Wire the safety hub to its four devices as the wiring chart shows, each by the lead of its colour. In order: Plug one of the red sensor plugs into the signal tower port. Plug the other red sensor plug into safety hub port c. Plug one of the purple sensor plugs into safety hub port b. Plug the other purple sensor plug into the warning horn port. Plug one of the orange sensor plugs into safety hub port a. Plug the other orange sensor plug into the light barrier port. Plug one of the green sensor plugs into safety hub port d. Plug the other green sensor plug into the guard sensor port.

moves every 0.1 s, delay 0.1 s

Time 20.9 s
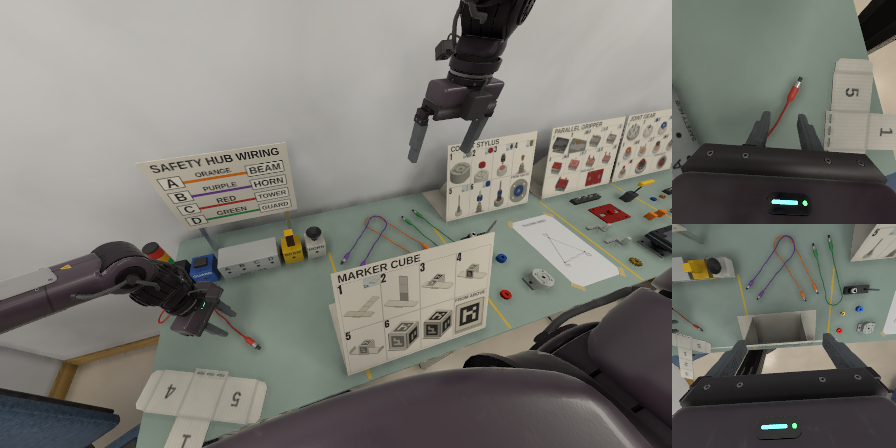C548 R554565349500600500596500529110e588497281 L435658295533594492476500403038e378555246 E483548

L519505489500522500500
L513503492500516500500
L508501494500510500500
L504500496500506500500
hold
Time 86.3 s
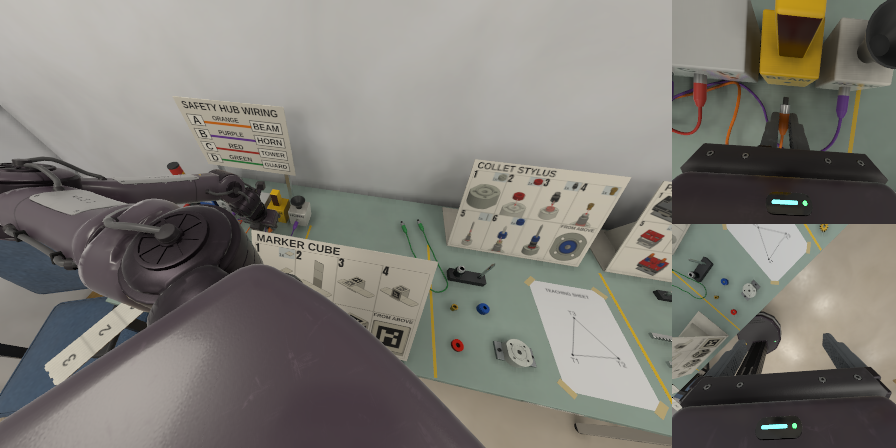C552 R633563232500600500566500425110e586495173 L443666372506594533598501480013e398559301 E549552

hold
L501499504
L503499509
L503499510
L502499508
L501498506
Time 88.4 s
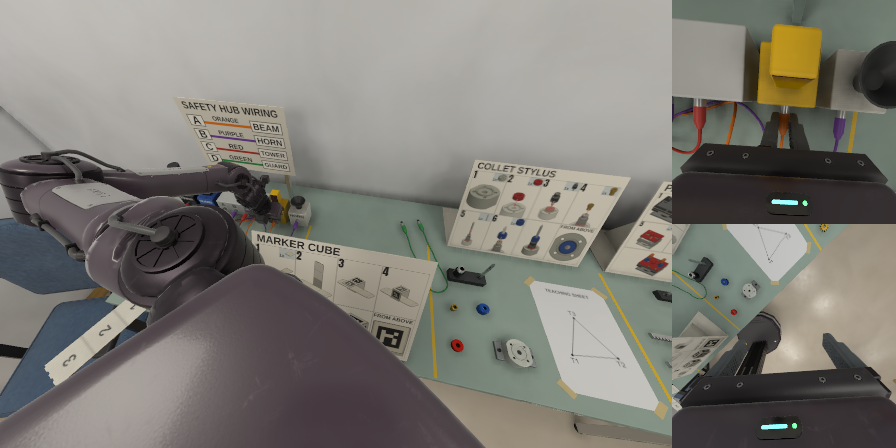C552 R633563232500600500566500425110e586495173 L445666380506594533598501480013e401560307 E549552

hold
hold
hold
L500499497
hold
hold
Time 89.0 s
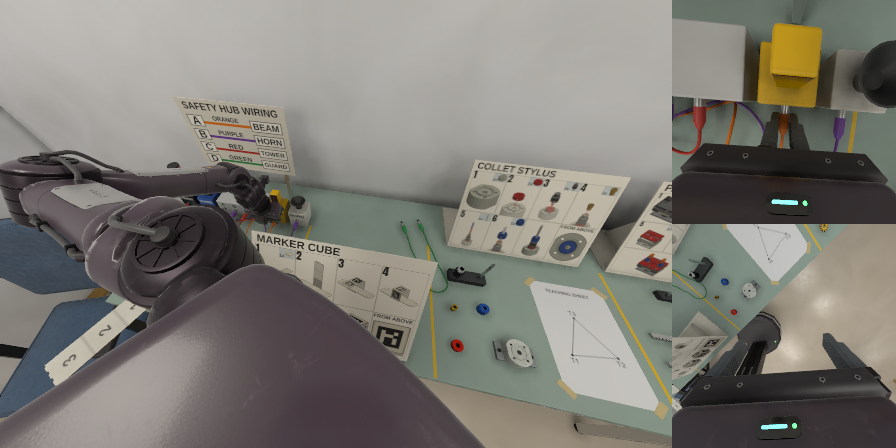C552 R633563232500600500566500425110e586495173 L445666380506594533598501480013e401560306 E549552

L499499497500500500517
hold
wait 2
L500499497
hold
L500492497
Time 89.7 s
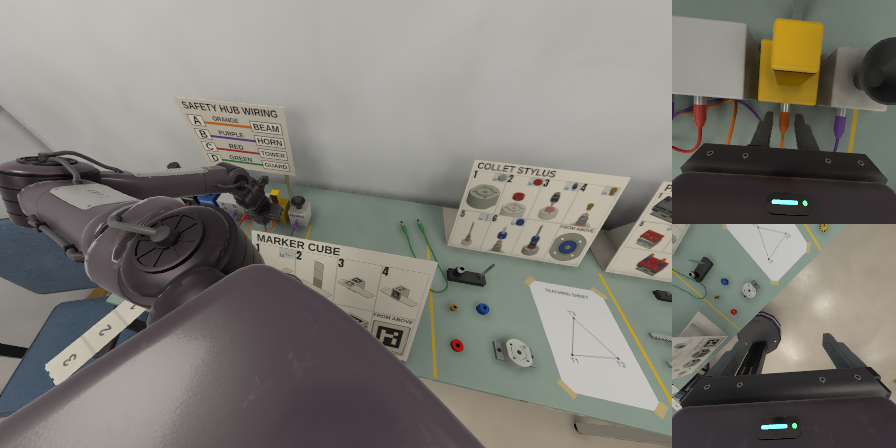C552 R633563232500600500566500425110e586495173 L445666379506594533598501480030e401560306 E549552

L499480493
L509474490500499500508
L527476491499498500500
L542482494498497500500
L550489498498496500500
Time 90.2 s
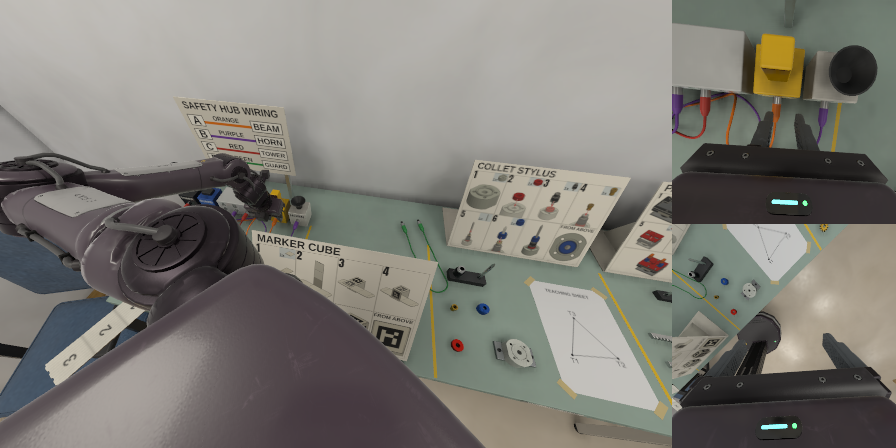C552 R633563232500600500566500425110e586495173 L453656376506594532598500482030e401559307 E549552

L553494500498496501500
L553495499498496501500
L552494498499496500500
L552494497499496500500
L553495498498496500500
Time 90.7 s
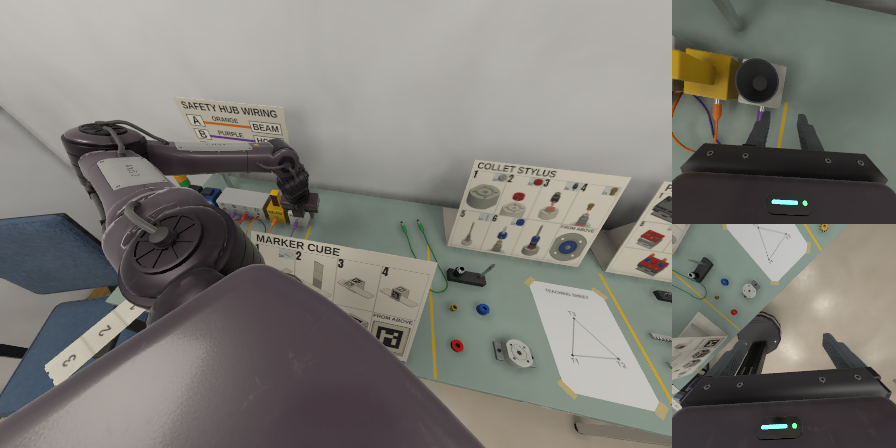C552 R633563232500600500566500425110e585495172 L481653375503595530599500490038e418557330 E549552

L553497499498495500500
Re501500504 L553499498498495500500e555491532
L553500498498496500500e558491527
L552500499499496500500
L549501498499496500500e551506515
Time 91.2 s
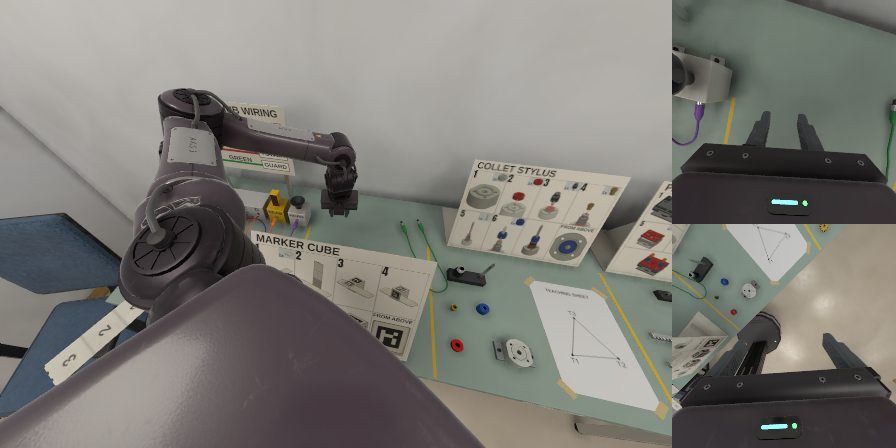C552 R633563232500600500566500425110e585495173 L508652375500597526600500497038e442553344 E549552

Re501500503 L549502498499497499500e545522508
L550504498498496499500e545532504
L551506498498496500500e549532500
L552507498499496500500e553524496
L552506498499496499500
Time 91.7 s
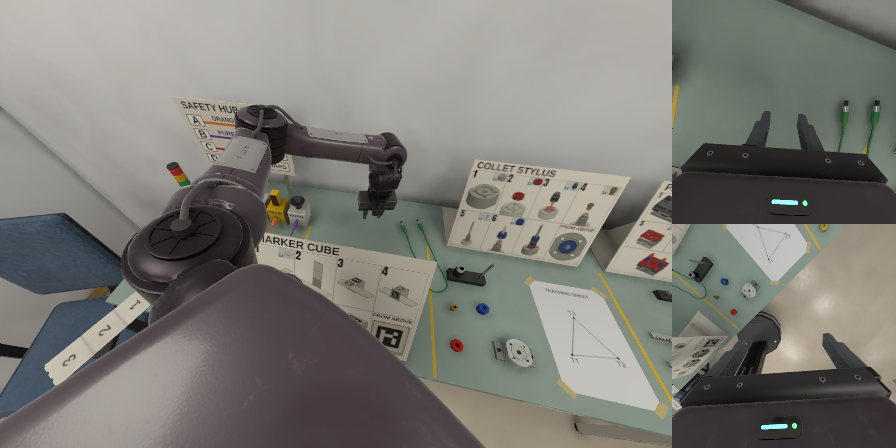C552 R633563232500600500566500425110e585495172 L539655375498597523600500506038e474566347 E549552

L550505498499496499500
L544504498499497500500
L535503498499497500500
L524501499
L513500500500499499500
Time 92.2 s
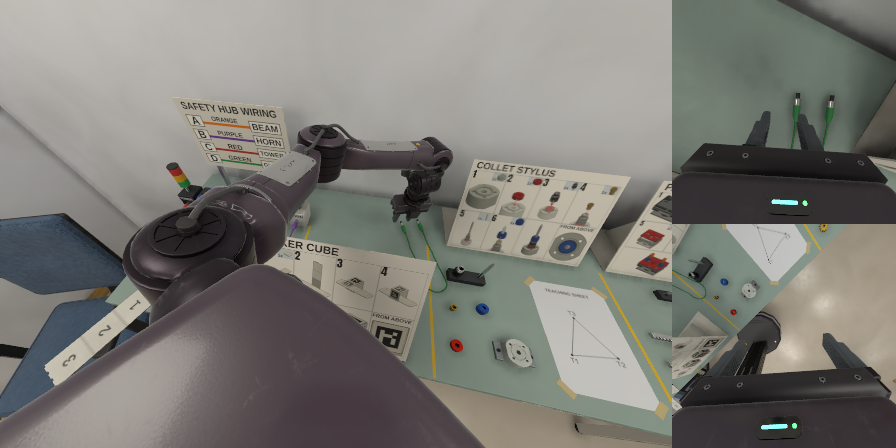C552 R633564231500600500566500425110e584495172 L562658374497598520599501513038e497569341 E549552

L505500500
L501500500
hold
hold
hold
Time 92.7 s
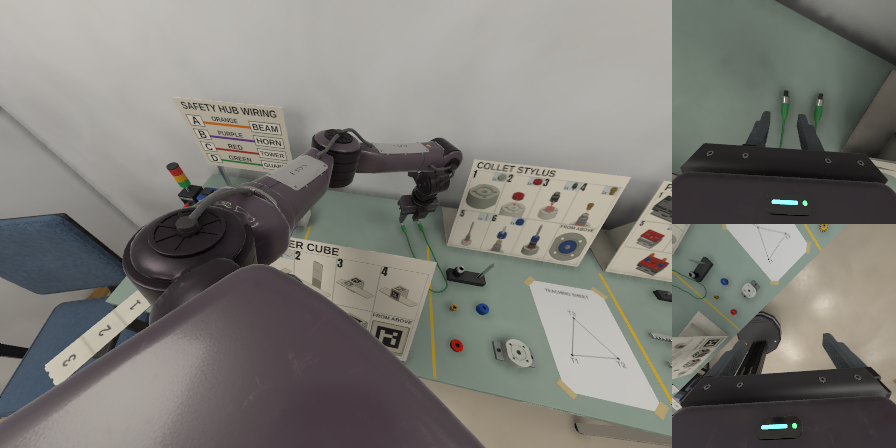C552 R633563231500600500566500425110e584495172 L565658375497598520599500513038e500569339 E549552

hold
L498499500
L497499501
hold
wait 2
L499512501
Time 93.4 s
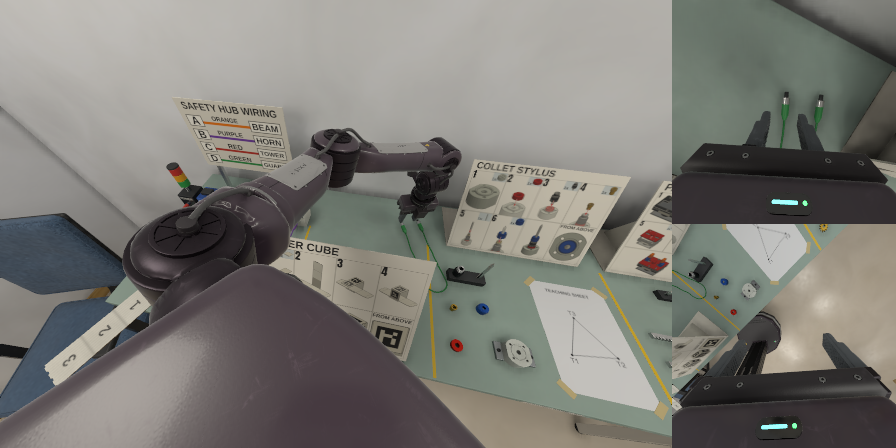C552 R633563231500600500566500425110e584495172 L565658375497598520599500513038e499569340 E549552

L500525503
L500529503
L499525502
L499518501
L498511500
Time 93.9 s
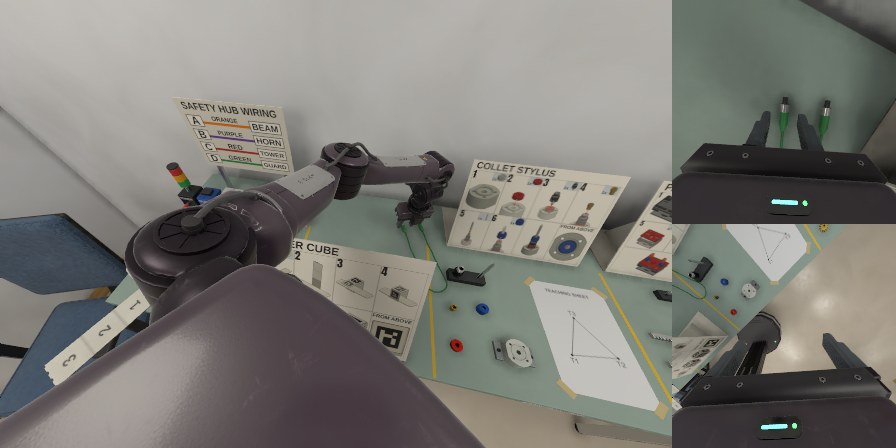C552 R633564231500600500566500425110e584495172 L565671377497598519599500513038e504576335 E549552

L498505499
L498501499
hold
L498499499500500500462
L498499499
hold
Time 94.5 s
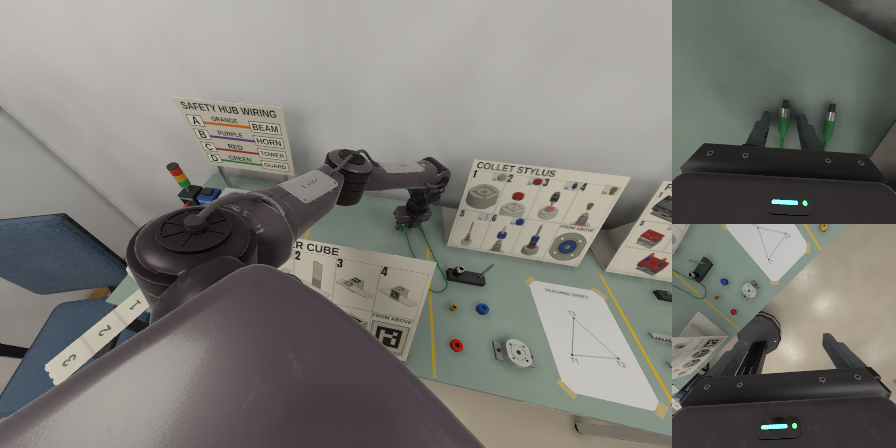C552 R633563231500600500566500425110e584495172 L565674377497598520599500513038e505577334 E549552

hold
hold
hold
hold
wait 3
L497485499
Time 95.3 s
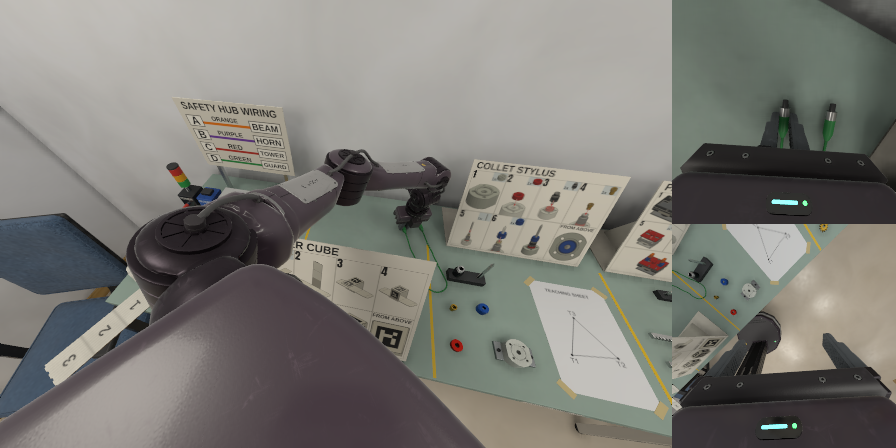C552 R633563231500600500566500425110e584495172 L565674377497598520599500513013e505577334 E549552

L492473498
L475474496500501500500
L457482494500503500500
L448487494499504500500
L445491494499503500500
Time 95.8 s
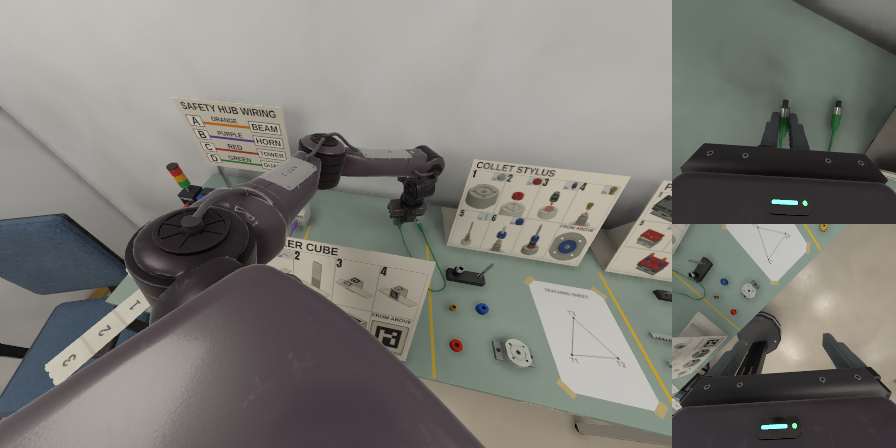C552 R633564231500600500566500425110e584495172 L553663375498598520600500510013e482572345 E549552

L446492493500503500500
L446493492500504500500
L446493493499504500500
L447492493499503500500
L447492493499503500500
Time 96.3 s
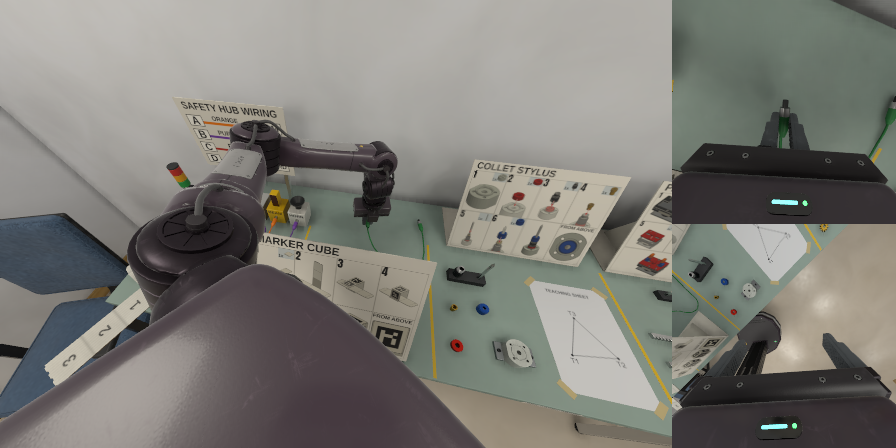C552 R633563232500600500566500425110e585495172 L524659372500598520600499503013e452567346 E549552

L447492493500504501500
L447493493500504501500
L447493494500503500500
L447494496499503500500
L447495497499504500500
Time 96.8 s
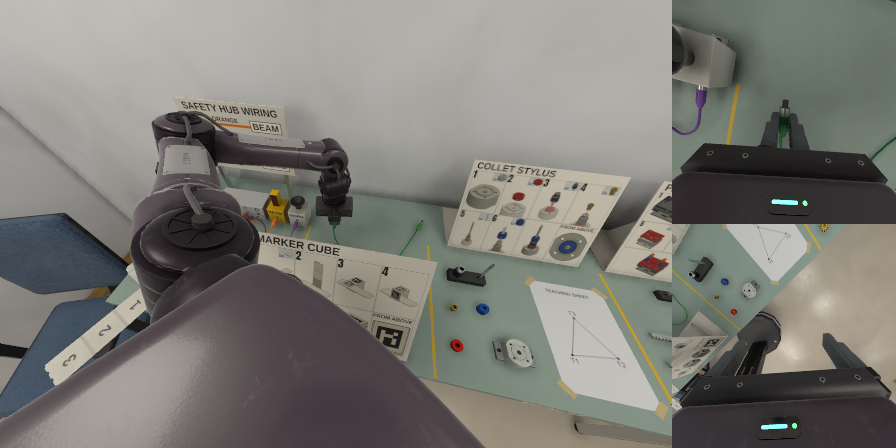C552 R633563232500600500566500425110e585495172 L495655369501598520600500497013e426558336 E549552

L446497499500504500500
L446498500500504500500
L446499502500504500500e472485471
L447500504500503500500e477487472
L448501506500503499500
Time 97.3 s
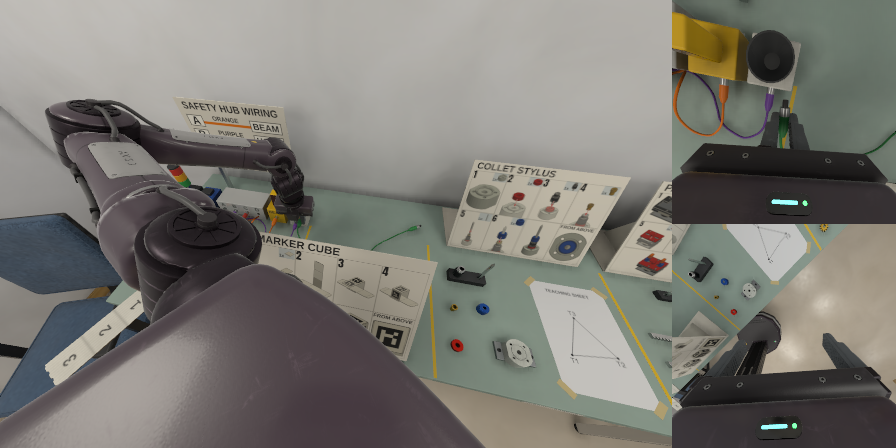C552 R633564232500600500566500425110e586495173 L466654370502598520599500489013e409548319 E549552

L447502506500504500500
L447502507500504500500
L448503507500503500500
L452503507501503500500
L457504506501503500500
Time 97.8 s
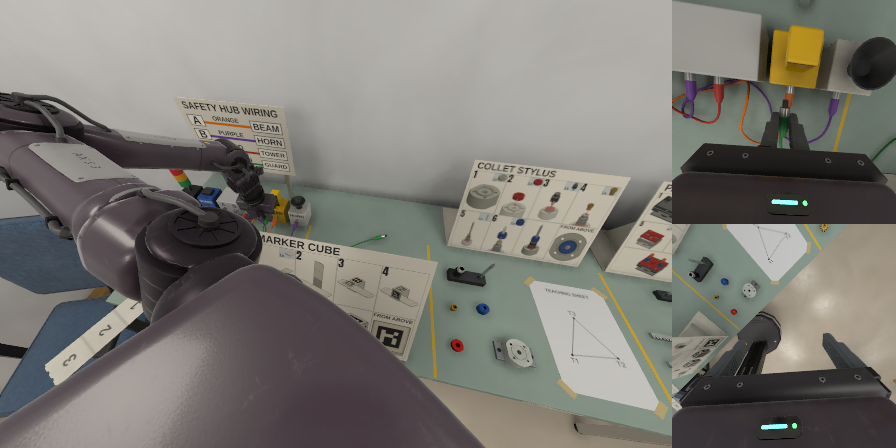C552 R633563232500600500566500425110e586495173 L437656375504598519598500482013e404541310 E549552

L470508504
L482514503500501501500
L493517502
L499518501500500500500
L500513500
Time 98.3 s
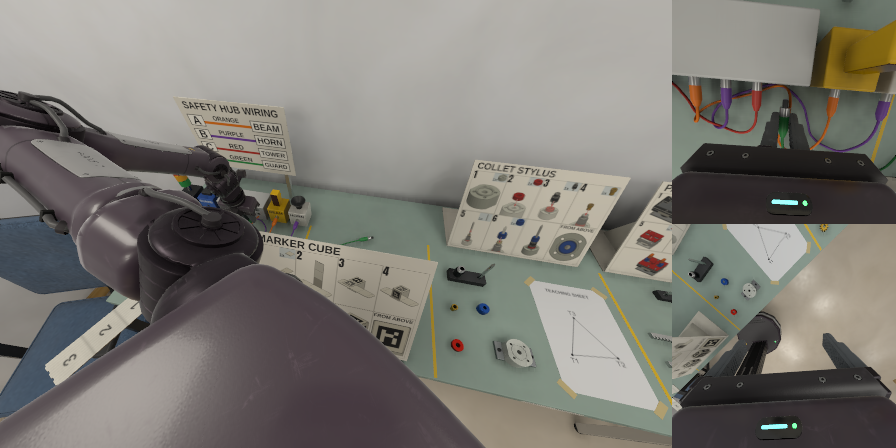C552 R634563232500600500566500425110e586495173 L425663377504598519598500480013e405543313 E549552

L500507499
L500503499
hold
hold
hold
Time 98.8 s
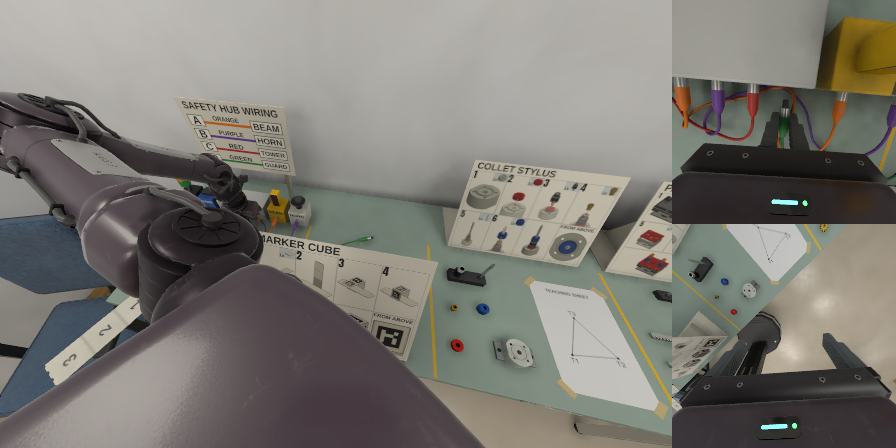C552 R633563232500600500566500425110e586495173 L425667378504598519598500480013e406544314 E549552

hold
hold
L501499498
hold
L501499499
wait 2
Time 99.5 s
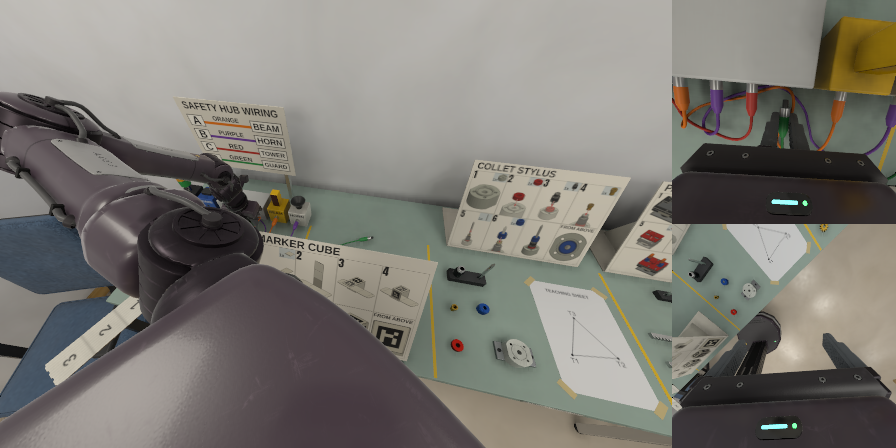C552 R633563232500600500566500425110e586495173 L426667378504598519598500480013e406544314 E549552

hold
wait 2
L501498504
L502497508
L502498509
L501499509
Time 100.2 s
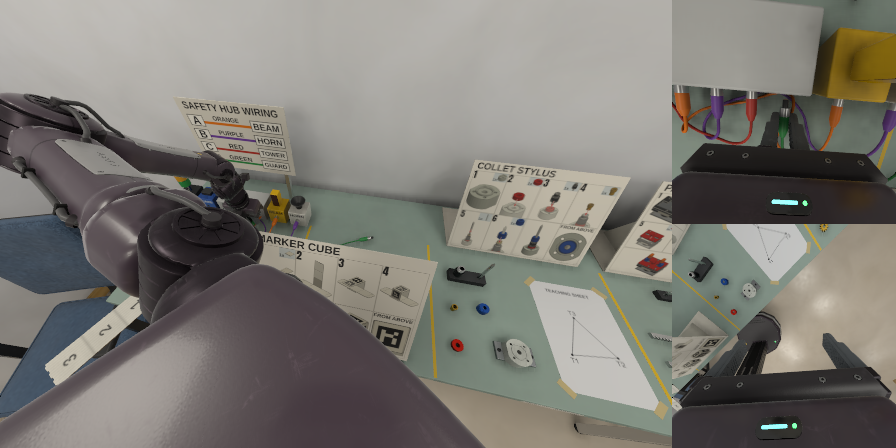C552 R633563232500600500566500425110e586495173 L426666380504598519598500480013e406545315 E549552

L502499509
L502499510
L502499511
L502499512
L502499511
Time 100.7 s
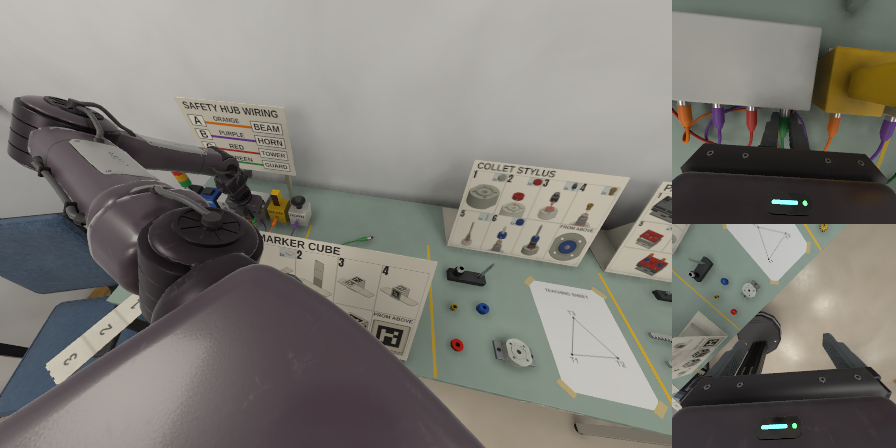C551 R633563232500600500566500425110e586495174 L427666385504598517598500479013e409547320 E549552

hold
hold
L501499507502500500500
L500499505501500500500
L501499507
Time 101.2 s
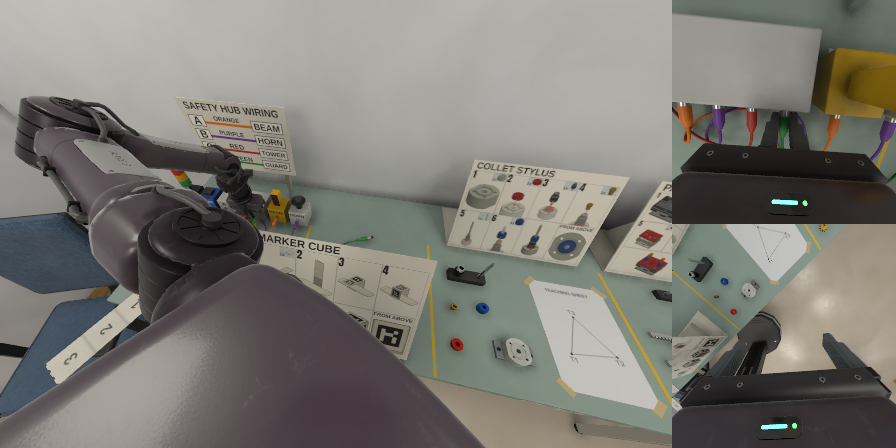C552 R634564232500600500566500425110e586495174 L427666384503599516598500479013e409547320 E549552

L502499509
hold
L502499510502500499500
hold
hold
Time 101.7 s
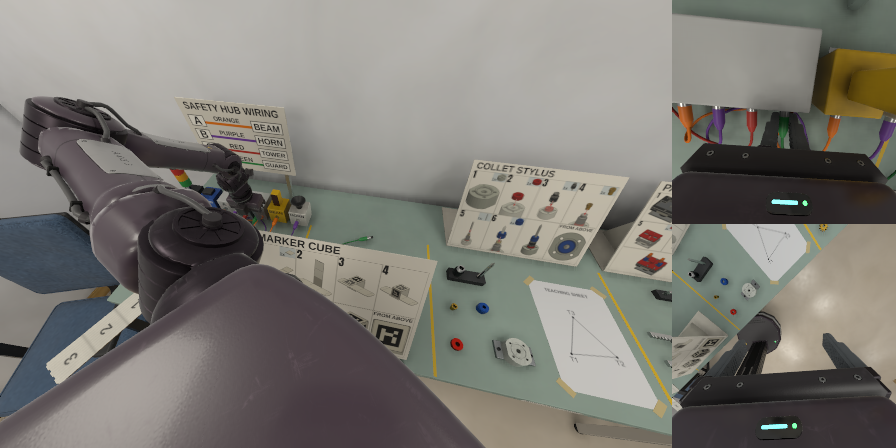C551 R634564232500600500566500425110e586495175 L427666385503599514598500479013e410548321 E549552

L501499503
L499499498e494499492
L499499493
L498499489
L498498488
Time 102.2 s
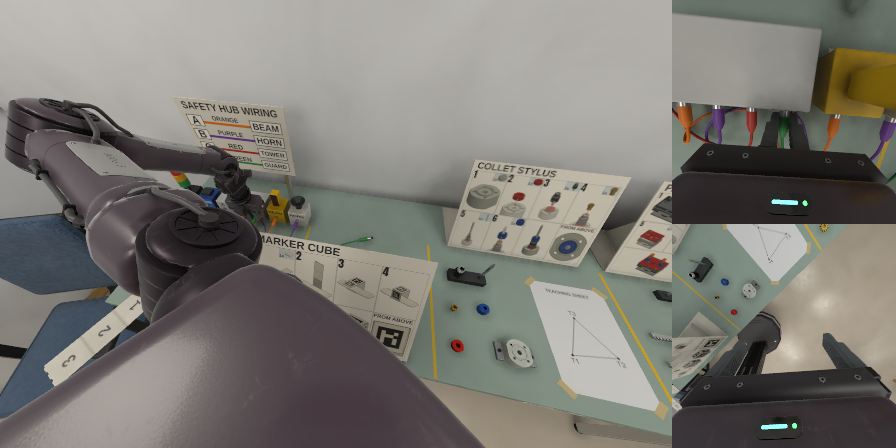C552 R633563232500600500566500425110e586495172 L427666382504598517598500480013e407546316 E549552

L499499490
L499503496
L499507499
L500509499
L500509498
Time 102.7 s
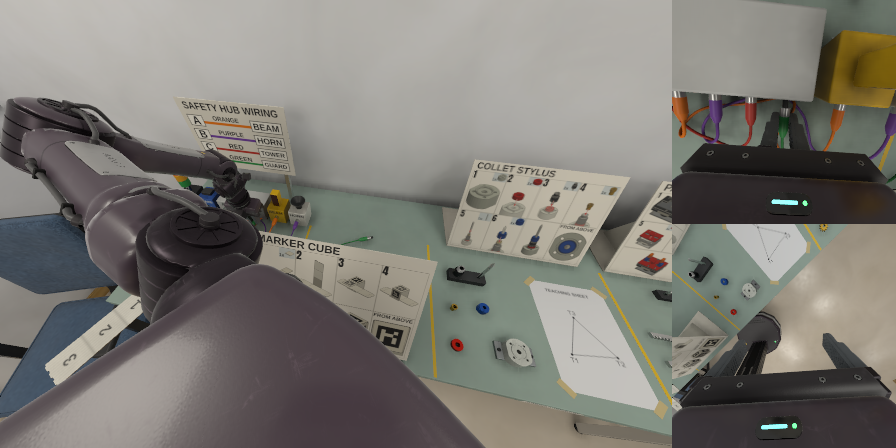C552 R633563232500600500566500425110e586495173 L426668381504599517598499479013e407547317 E549552

L499505496
L498500492
L498497490
L498495491
L499492494
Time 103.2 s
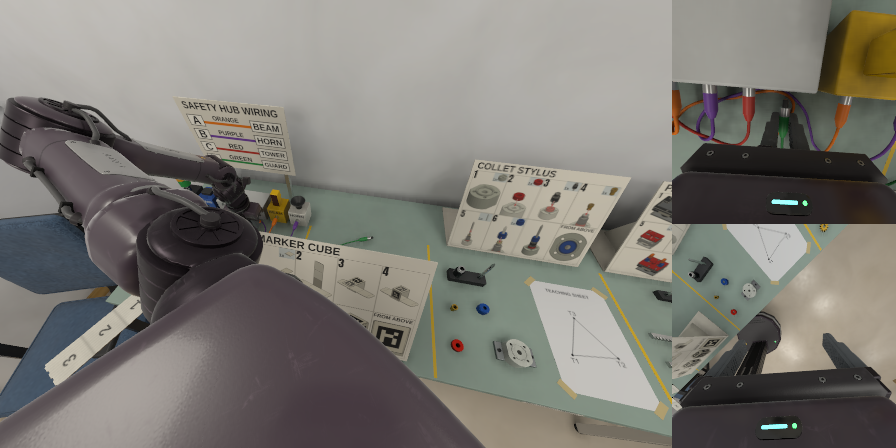C552 R633563232500600500566500425110e586495173 L426670378504599517598500479013e407546317 E549552

L500490498
L500492499
L500494499
hold
hold
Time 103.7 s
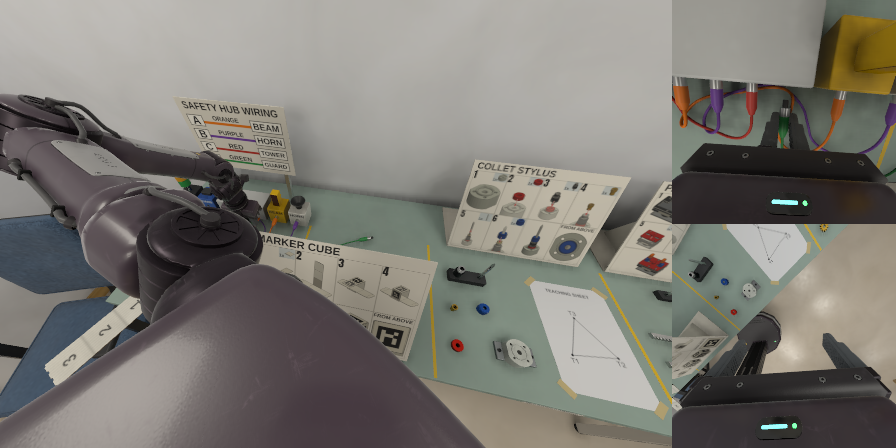C552 R633563232500600500566500425110e586495173 L426666377504599517598500479013e406545314 E549552

hold
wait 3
L501494498501500500500
L503489498
L508488498502500500500
L513490498
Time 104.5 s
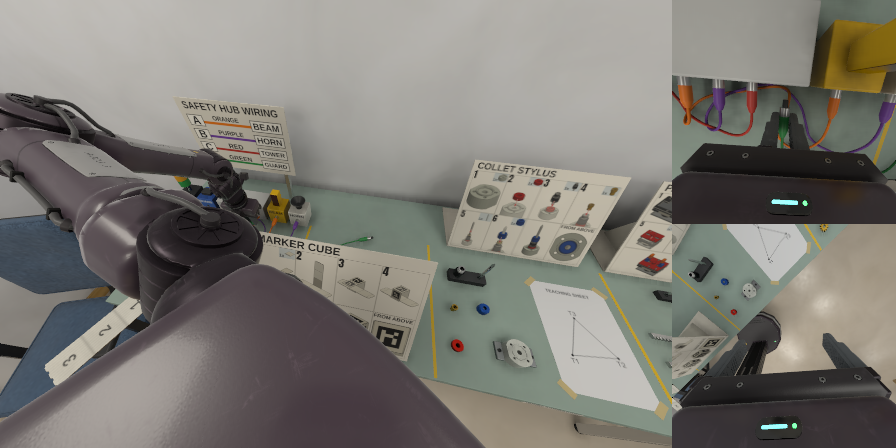C552 R633563232500600500566500425110e586495173 L427663377504598518598500479013e405543312 E549552

L517495499502500500500
L517501499
L511507499
L506511499
L502512499
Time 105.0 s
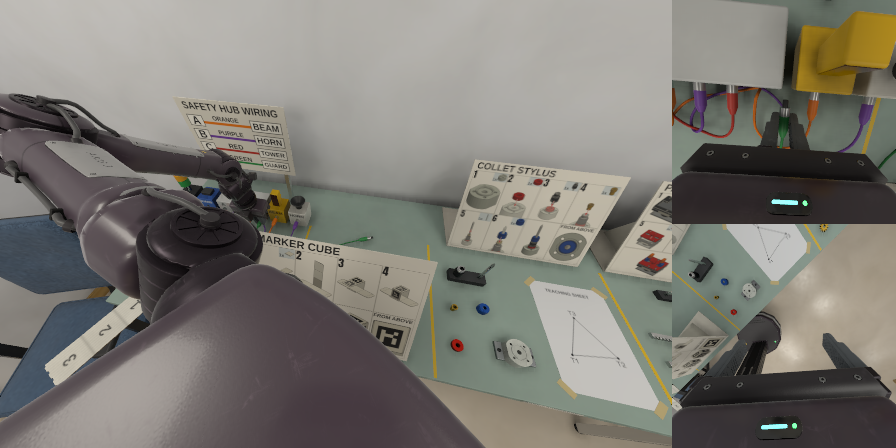C552 R633563232500600500566500425110e586495173 L434664377504598520598500479013e405544314 E549552

L498511499
L492507500
L487502501
L484499501
L484497501
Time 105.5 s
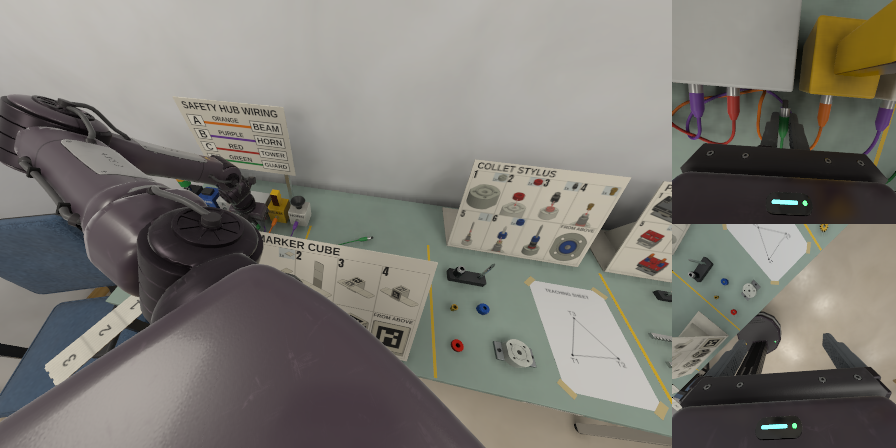C552 R633563232500600500566500425110e586495173 L430668378504598520598500479013e407546316 E549552

L487496501
L493496501
L498495500
L500494499
hold
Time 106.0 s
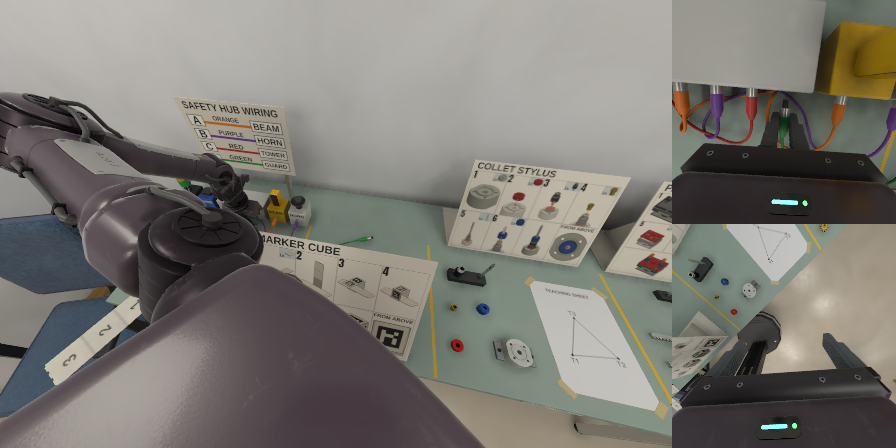C552 R633563232500600500566500425110e586495173 L426667379504598520598500479013e406544315 E549552

L500498498
hold
hold
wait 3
L501498503
L502498507
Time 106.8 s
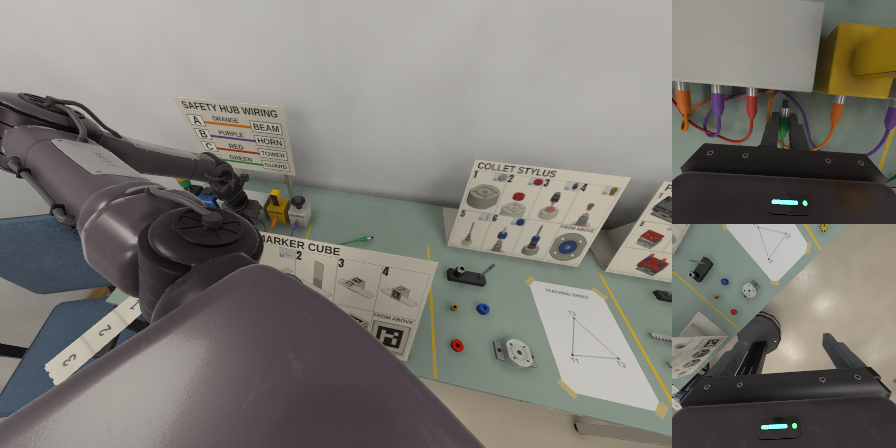C552 R633563232500600500566500425110e586495173 L426666379504598520598500479013e406544314 E549552

L502499508
L502499508
L502499508
L502498508
L502498509
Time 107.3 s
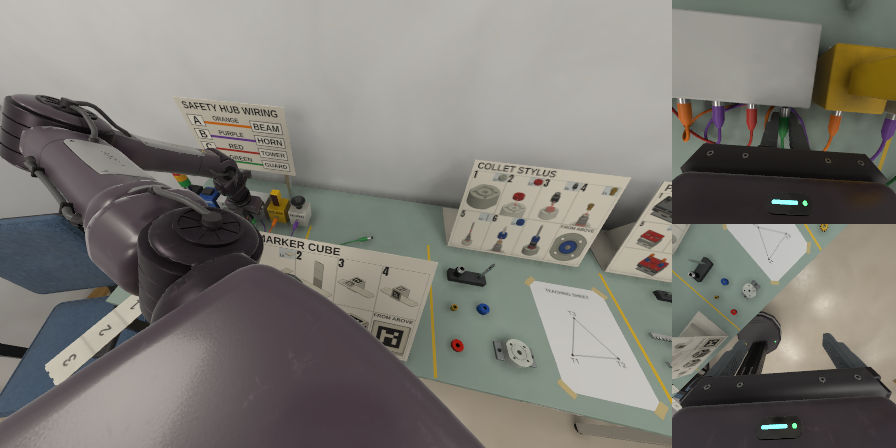C552 R633563232500600500566500425110e586495173 L427666383504598519598500479013e408546317 E549552

L502498511
hold
hold
L502499509
hold
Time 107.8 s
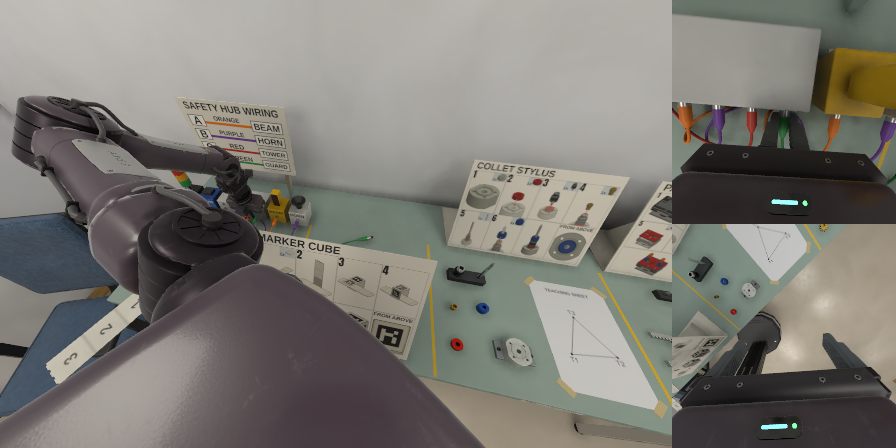C551 R634563232500600500566500425110e586495174 L427666385503598518598500479013e409547320 E549552

hold
L501498504501500499500
L501498502500500500500
L501498504
L502498506
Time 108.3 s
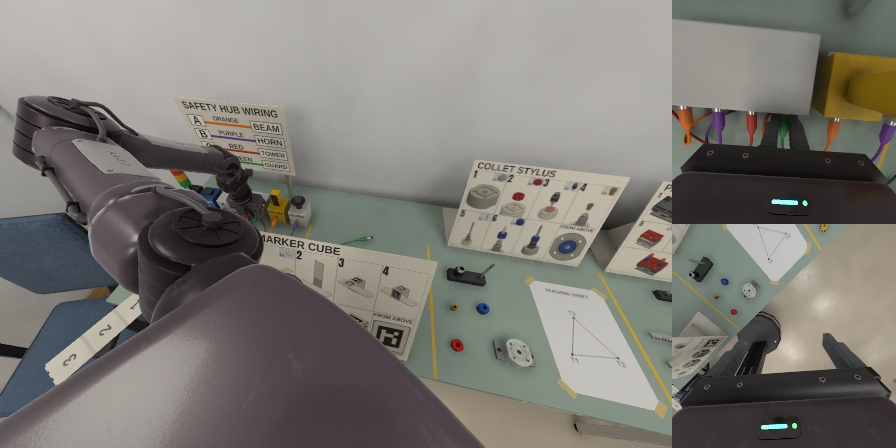C552 R634563232500600500566500425110e586495174 L427666385503598517598500479013e409547319 E549552

hold
hold
hold
L501498502
L500498498
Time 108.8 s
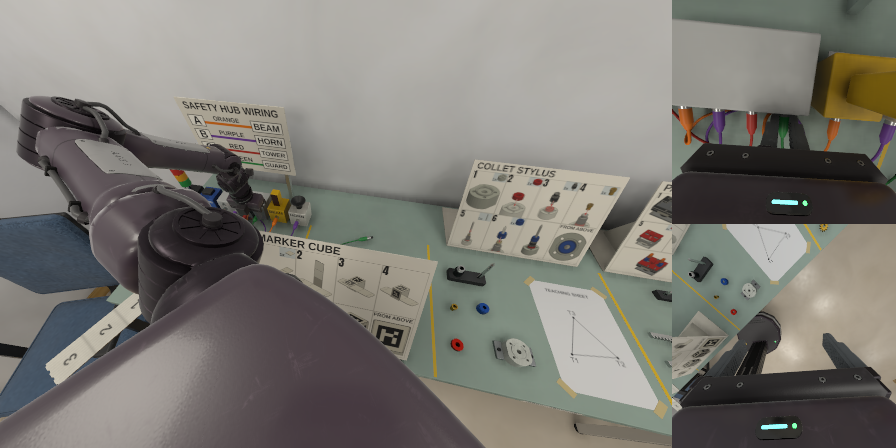C552 R634563232500600500566500425110e586495174 L427666385503599517598501479013e409547320 E549552

hold
L500498498
hold
hold
L500498498500500499517
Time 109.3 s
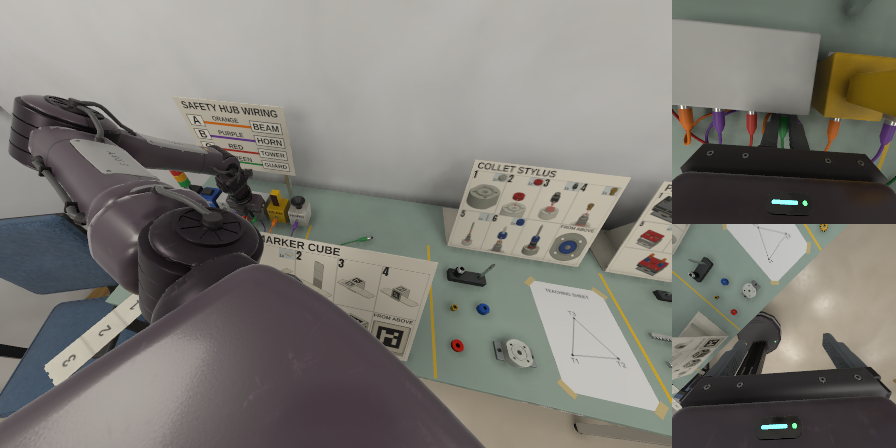C552 R633563232500600500566500425110e586495173 L427666384503598518598501480013e409547318 E549552

hold
hold
hold
hold
hold
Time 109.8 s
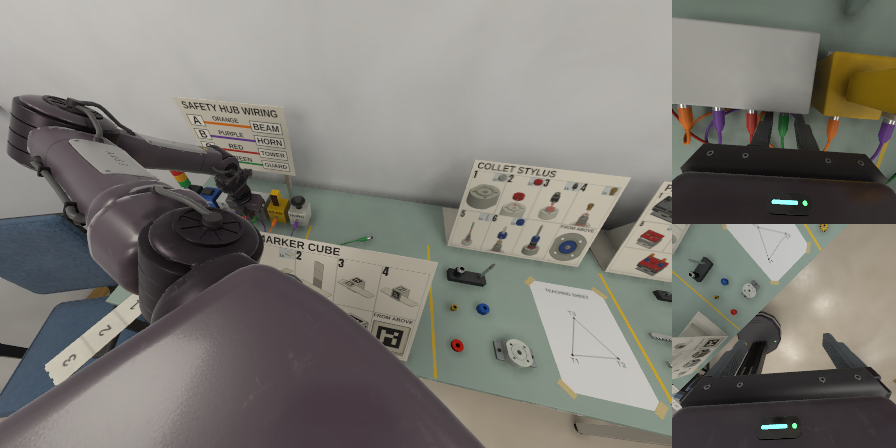C552 R633563232500600500566500425110e586495173 L427666384504598518598500480030e408546318 E549552

L500497498
L500486496e494497491
L502474493501501500508e490493484
L517470489501506500500e491490484
L534472485502512500500e495494490
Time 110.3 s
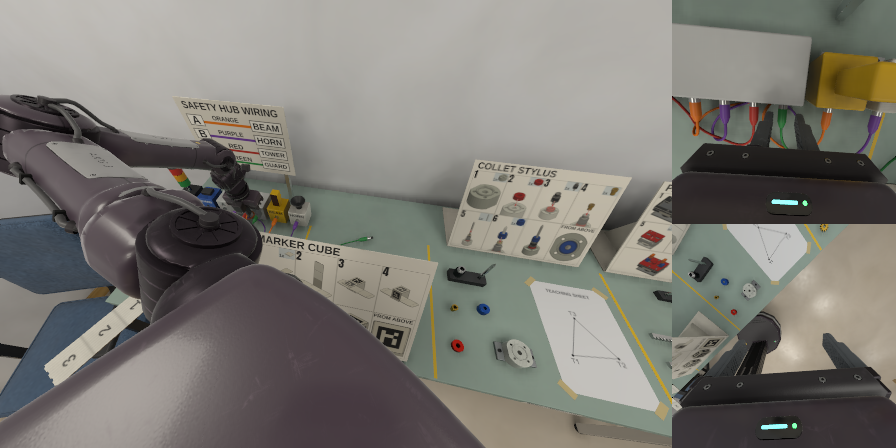C552 R633563232500600500566500425110e586495173 L428659382504598519598500478030e406545314 E549552

L545479484502516500500
L551485485502517499500
L552490486502517498500
L552492486502518498500
L553495486502518498500
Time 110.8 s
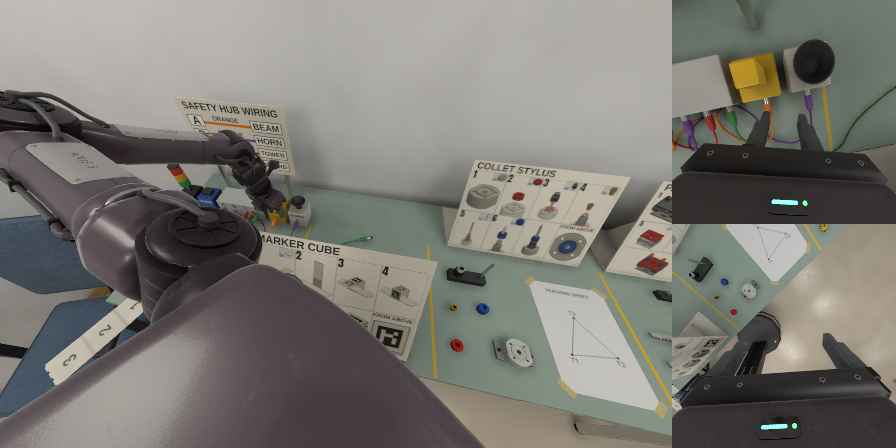C552 R633563232500600500566500425110e586495173 L454649375512597520586500450038e404542312 E549552

L554498487502518498500
L555502489502518498500
L555504490502518498500
L554507491502518498500
L554508492502517498500
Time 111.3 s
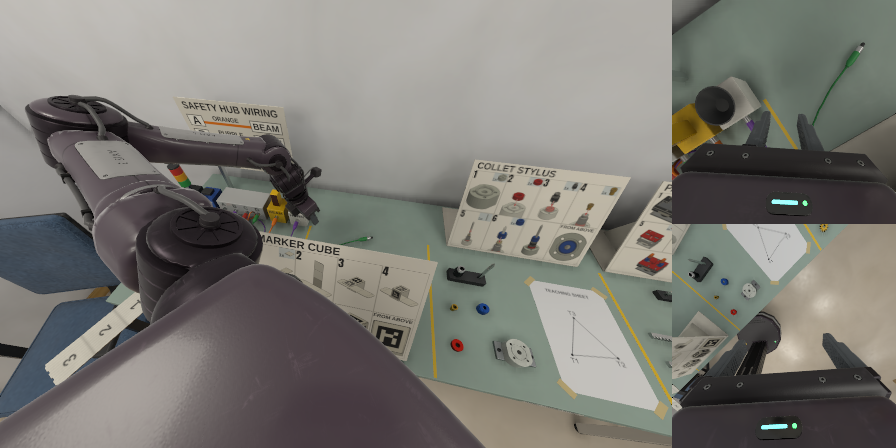C552 R633563232500600500566500425110e585495173 L487651369522596518561500421038e413550325 E549552

L554509491501517497500
L553509491501517497500
L551509491501517497500
L548508492501516498500
L539506493501513498500
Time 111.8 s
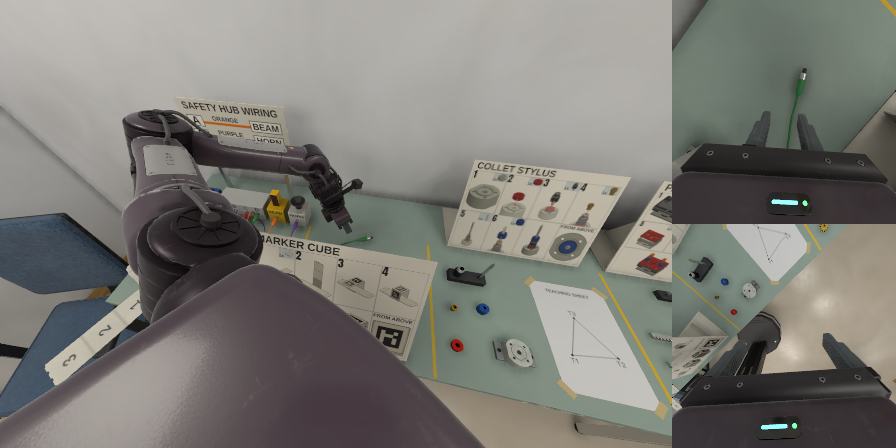C552 R633563232500600500566500425110e585495173 L516657365531594510533500406038e429561337 E549552

L529504494501509498500
L518502496501506499500
L509500498500503499500
L503499498500501499500
hold
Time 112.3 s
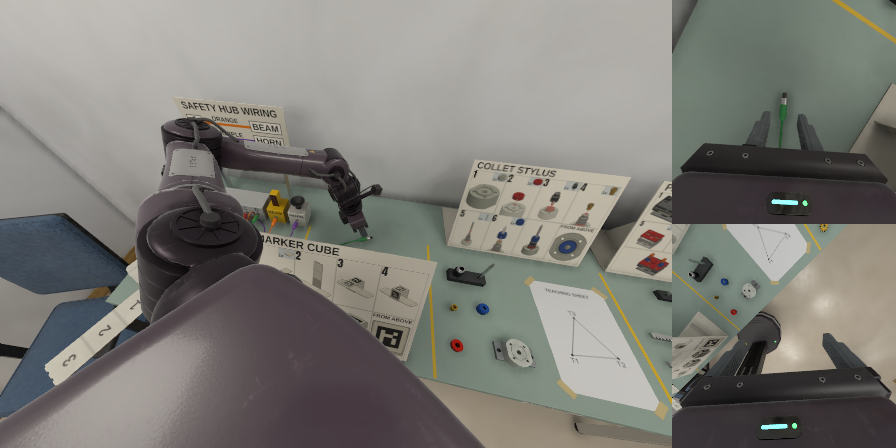C552 R633563232500600500566500425110e585495172 L525658363534594508523500403038e434564340 E549552

hold
hold
hold
L503513501500501501500e511503505
L505525502
L506527502
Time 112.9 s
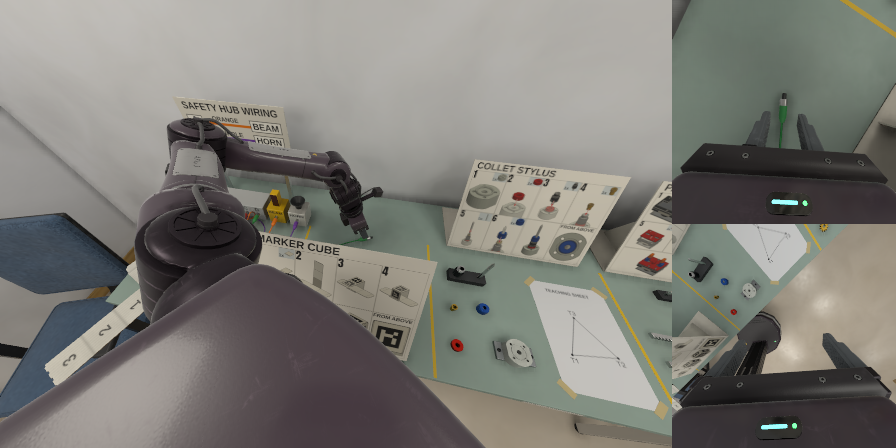C552 R633563232500600500566500425110e585495173 L527663364534594507522500402038e438566342 E549552

L504526500
L503519500
L502511499
L500505499
hold
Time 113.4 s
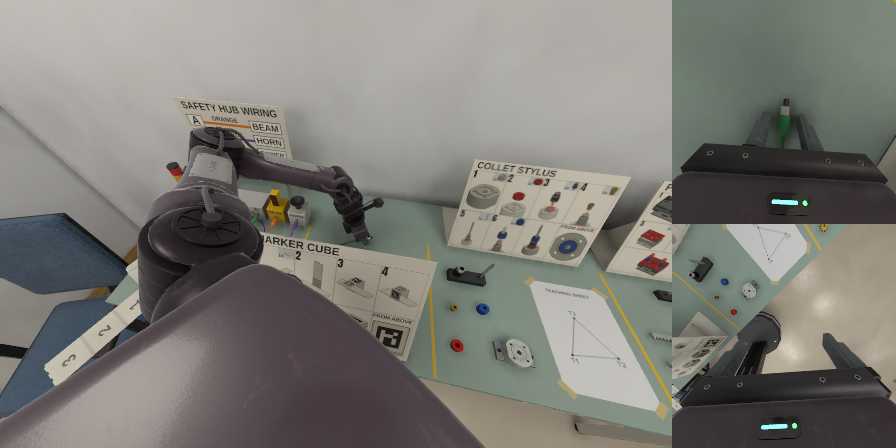C552 R633563232500600500566500425110e585495172 L528673364533594507522500402038e442570342 E549552

hold
L500499499500500500462
hold
hold
hold
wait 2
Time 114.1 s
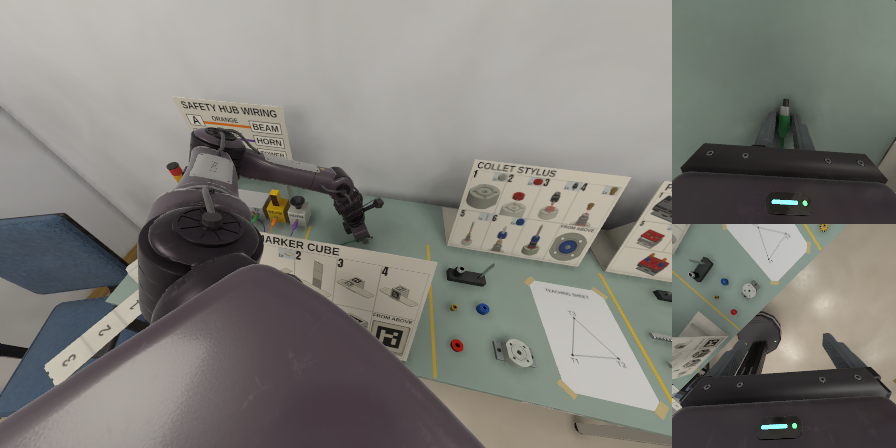C552 R633563232500600500566500425110e585495172 L528673364533594507522500402016e442570342 E549552

hold
hold
L498486499
L494473499501499500500
L479472500502496500500
L462477501502492501500
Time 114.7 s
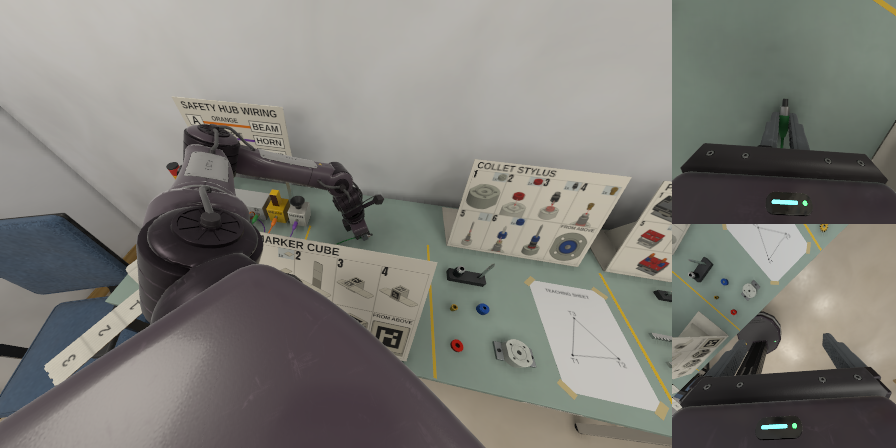C552 R633563232500600500566500425110e585495172 L526666364533594509523501403013e436566340 E549552

L452481501502490501500
L449485501502490501500
L448488501502489501500
L448488502503489502500
L449488502503489502500
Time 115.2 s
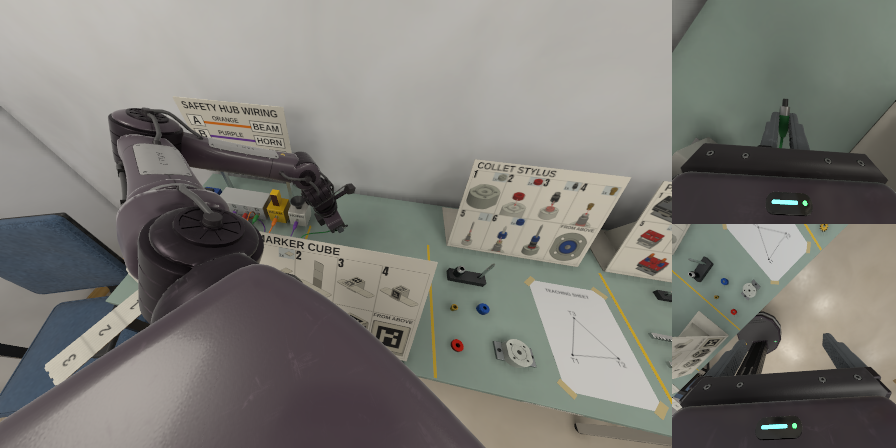C552 R633563232500600500566500425110e585495173 L503658366529594518540505408013e420556332 E549552

L449488502502489501500
L448489502502489501500e478480471
L447491502502489502500e480483471
L447492504503489502500
L447494505503489502500
